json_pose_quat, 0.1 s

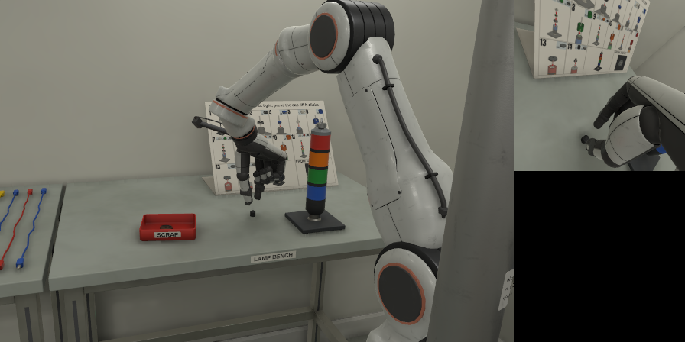R 711 -187 60, 1 -2 -100, 35 -94 2, 9, tips 21 45 177, 23 89 179, 9 62 106, -14 57 94, -30 56 84. Camera -215 487 461, 77 -57 -28, -58 -81 4
{"arm": {"position": [0.711, -0.187, 0.060], "rotation": [0.009, 0.984, 0.179, 0.005], "gripper": 0.009, "thumb": [0.021, 0.045, 0.177], "index": [0.023, 0.089, 0.179], "middle": [0.009, 0.062, 0.106], "ring": [-0.014, 0.057, 0.094], "little": [-0.030, 0.056, 0.084]}}

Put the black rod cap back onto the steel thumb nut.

{"arm": {"position": [0.712, -0.188, 0.036], "rotation": [0.010, 0.984, 0.179, 0.006], "gripper": 0.010, "thumb": [0.021, 0.044, 0.177], "index": [0.022, 0.089, 0.179]}}
